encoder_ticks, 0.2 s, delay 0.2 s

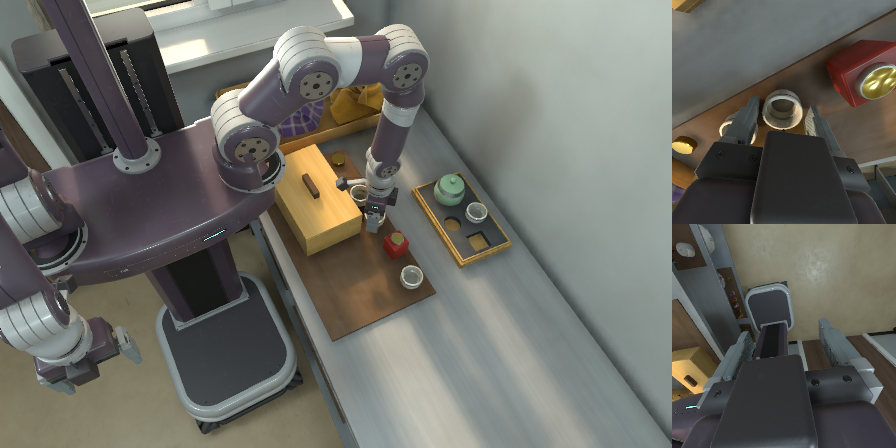R joints -4 -12 36 121 0 35 4, 305 -170 312, 0 0 -100, 0 -100 0, 94. L joints 80 47 39 100 0 -6 -30, 107 468 40, 0 0 -100, 77 -64 0, 68. Torso joints 810. Base. Camera 663 34 1107, -46 27 -85, 46 88 3
2002,1909,2463,3428,2048,2441,2094,94,2963,2581,2497,3183,2044,1978,1712,68,810,0,0,2048

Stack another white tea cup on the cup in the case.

2002,1909,2463,3428,2048,2441,2094,94,2963,2579,2496,3183,2045,1982,1711,41,810,0,0,2048
